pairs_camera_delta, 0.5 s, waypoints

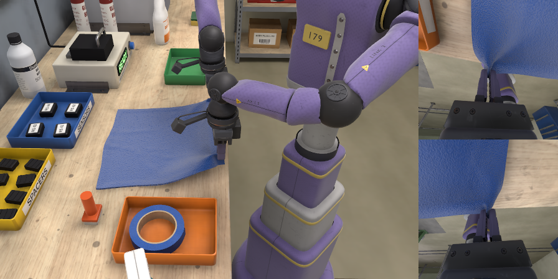R 12 -121 1007, 4 76 65, -6 -65 76, 4. L 28 31 826, 0 76 65, -7 -65 76, 4. Camera 631, 0 -76 -65

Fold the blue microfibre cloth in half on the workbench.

R: position x=-12 y=-86 z=-72 rotation rx=+0.9 ry=+1.6 rz=-10.8 grip=-4 | L: position x=+14 y=-88 z=-72 rotation rx=+0.0 ry=-4.0 rz=-3.5 grip=-4
